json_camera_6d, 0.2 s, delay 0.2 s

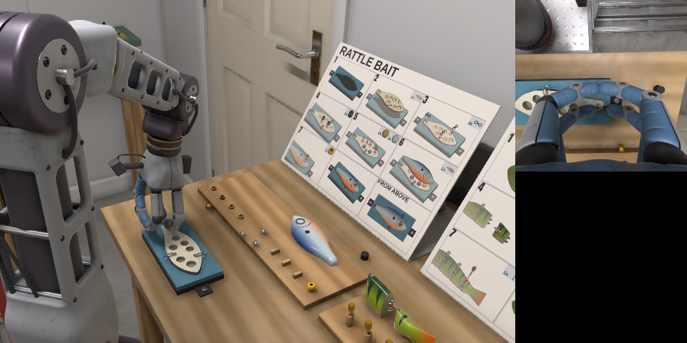R -187 97 940, -18 90 40, -50 -43 75, 0, tips 18 -8 130, 18 5 130, -18 16 131, -18 -17 131. Camera 589, 0 -86 -50
{"arm": {"position": [-0.187, 0.097, 0.940], "rotation": [-0.850, 0.069, -0.523, -0.497, -0.435, 0.751], "gripper": 0.000, "thumb": [0.018, -0.008, 0.130], "index": [0.018, 0.005, 0.130], "middle": [-0.018, 0.016, 0.131], "ring": [-0.018, -0.017, 0.131]}}

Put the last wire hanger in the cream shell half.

{"arm": {"position": [-0.187, 0.101, 0.944], "rotation": [-0.850, 0.069, -0.523, -0.497, -0.435, 0.751], "gripper": 0.000, "thumb": [0.018, -0.006, 0.129], "index": [0.018, 0.002, 0.129], "middle": [-0.018, 0.011, 0.129], "ring": [-0.018, -0.012, 0.129]}}
